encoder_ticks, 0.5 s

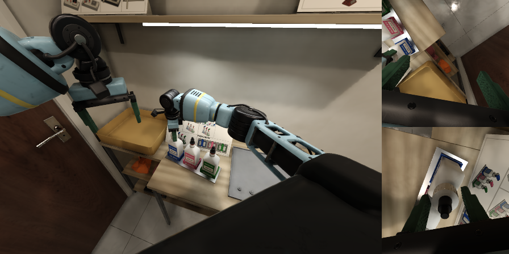R joints 89 15 -78 58 75 -91 145, 589 -132 175, 0 0 -100, 97 -24 0, 50. L joints 108 16 -72 84 -84 111 -110, 467 61 405, 0 0 -100, 0 100 0, 110. Torso joints 505. Base. Camera 109 -32 639, 71 -29 -65, -37 -93 0
3055,2224,1165,2706,2906,1009,3697,50,3282,2235,1231,3002,1087,3308,792,110,505,0,0,2048

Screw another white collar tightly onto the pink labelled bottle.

3107,2262,1164,2786,2951,959,3671,56,3283,2235,1231,3002,1088,3309,793,110,504,0,0,2048
